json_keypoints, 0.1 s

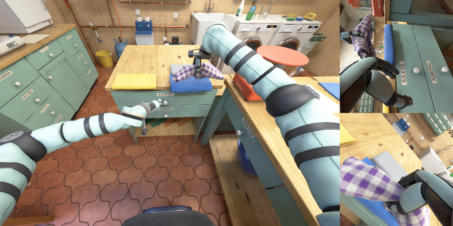R 749 -169 937, 0 0 -100, 100 0 0, 14, tips 12 26 104, 18 53 105, 4 54 105. L 627 58 808, 64 20 -74, -51 83 -21, 53, tips 12 -7 105, 18 -72 105, 3 -72 105. Base. Head -3 34. Camera 223 -5 1241, 64 -4 -77, -5 -100 1
{"right": {"points": [749.1, -168.9, 1057.5, 731.6, -168.6, 937.5, 766.1, -168.6, 937.4], "thumb": [12.1, 26.1, 103.6], "index": [18.2, 52.6, 104.6], "middle": [3.6, 53.8, 104.8]}, "left": {"points": [550.9, 33.6, 896.8, 608.4, 88.5, 799.8, 646.1, 27.7, 815.3], "thumb": [12.5, -6.6, 104.8], "index": [18.0, -72.5, 105.4], "middle": [3.2, -72.3, 105.1]}, "base": [0.0, 0.0, 0.000], "head": [-0.052, 0.600]}

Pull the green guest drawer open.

{"right": {"points": [748.9, -168.8, 1057.9, 738.4, -168.5, 937.9, 758.9, -168.4, 937.8], "thumb": [13.7, 38.7, 99.6], "index": [17.6, 44.4, 101.9], "middle": [3.7, 50.8, 103.6]}, "left": {"points": [552.8, 25.3, 874.8, 622.6, 79.0, 785.5, 652.8, 13.5, 799.9], "thumb": [12.5, -6.5, 104.8], "index": [17.9, -71.9, 105.4], "middle": [3.3, -72.1, 105.1]}, "base": [-0.2, -0.1, 0.000], "head": [-0.052, 0.602]}
